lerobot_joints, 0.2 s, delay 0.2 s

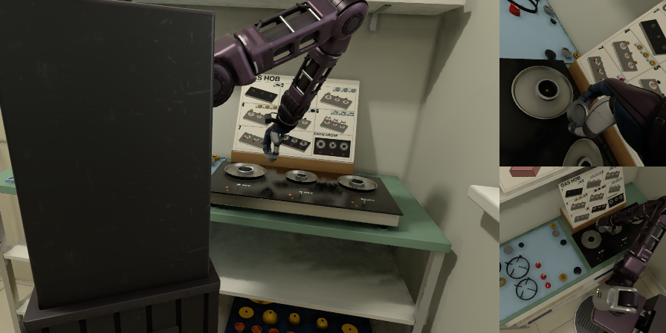R joints 13 123 -63 123 -8 -4 113, 304 -438 129, 0 1 -100, 100 -2 0, 38, tips 13 13 104, 20 64 105, 5 63 105, -8 36 47, -18 35 43. Torso joints 712. Base. Camera -561 -5 417, 87 -37 -33, -37 -93 6
{"j1.pos": 13.3, "j2.pos": 122.6, "j3.pos": -63.2, "j4.pos": 123.2, "j5.pos": -7.8, "j6.pos": -3.8, "j7.pos": 112.8, "grip.pos": 47, "thumb_x.pos": 13.1, "thumb_y.pos": 13.3, "thumb_z.pos": 104.3, "index_x.pos": 19.6, "index_y.pos": 64.0, "index_z.pos": 105.0, "middle_x.pos": 5.2, "middle_y.pos": 63.0, "middle_z.pos": 105.4, "ring_x.pos": -8.0, "ring_y.pos": 35.6, "ring_z.pos": 47.2, "little_x.pos": -18.1, "little_y.pos": 35.1, "little_z.pos": 43.0, "t1.pos": 712.1, "forward.pos": 0.0, "left.pos": 0.0, "turn_left.pos": 0.0}

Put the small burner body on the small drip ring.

{"j1.pos": 27.4, "j2.pos": 122.2, "j3.pos": -79.8, "j4.pos": 114.4, "j5.pos": -8.3, "j6.pos": 2.6, "j7.pos": 110.9, "grip.pos": 28, "thumb_x.pos": 13.4, "thumb_y.pos": 29.1, "thumb_z.pos": 101.5, "index_x.pos": 18.8, "index_y.pos": 57.1, "index_z.pos": 103.9, "middle_x.pos": 5.2, "middle_y.pos": 54.2, "middle_z.pos": 103.2, "ring_x.pos": -8.1, "ring_y.pos": 35.3, "ring_z.pos": 47.4, "little_x.pos": -17.8, "little_y.pos": 35.1, "little_z.pos": 43.2, "t1.pos": 712.1, "forward.pos": -0.1, "left.pos": -0.2, "turn_left.pos": 0.0}
